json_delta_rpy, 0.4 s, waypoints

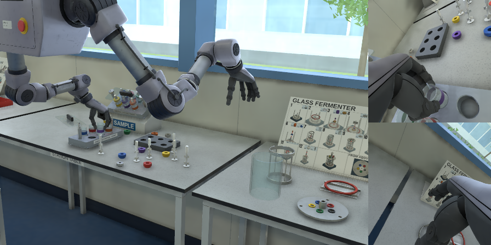R 551 -420 1104, 0 0 -100, 100 -9 0, 96, tips 15 -12 123, 26 105 124, 5 106 125, -16 106 122, -40 102 103. L 468 273 877, 0 -2 -100, -71 71 -1, 25, tips 15 -26 124, 22 -67 125, 5 -66 125, -12 -43 55, -28 -40 51. Base. Camera -751 -1150 1425, 77 58 -27, 61 -79 3

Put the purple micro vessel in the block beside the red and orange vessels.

{"right": {"position": {"x": 0.0, "y": 0.2, "z": -0.1}, "thumb": {"thumb_x": 0.0, "thumb_y": 0.1, "thumb_z": 0.0}, "index": {"index_x": 0.0, "index_y": -0.1, "index_z": 0.0}, "middle": {"middle_x": 0.0, "middle_y": -0.1, "middle_z": 0.0}, "ring": {"ring_x": 0.0, "ring_y": -0.1, "ring_z": 0.0}, "little": {"little_x": 0.0, "little_y": -0.1, "little_z": 0.0}}, "left": {"position": {"x": -0.1, "y": 0.5, "z": -9.0}, "rotation": {"roll": 0.0, "pitch": -0.1, "yaw": 0.0}, "grip": 0.11, "thumb": {"thumb_x": 1.0, "thumb_y": -15.0, "thumb_z": -4.0}, "index": {"index_x": -1.0, "index_y": 8.0, "index_z": -2.0}, "middle": {"middle_x": 0.0, "middle_y": 7.0, "middle_z": -2.0}, "ring": {"ring_x": 0.2, "ring_y": 0.8, "ring_z": 0.7}, "little": {"little_x": 0.2, "little_y": -0.1, "little_z": -0.1}}, "base": {"forward": -0.2, "left": -0.2, "turn_left": 0.0}}
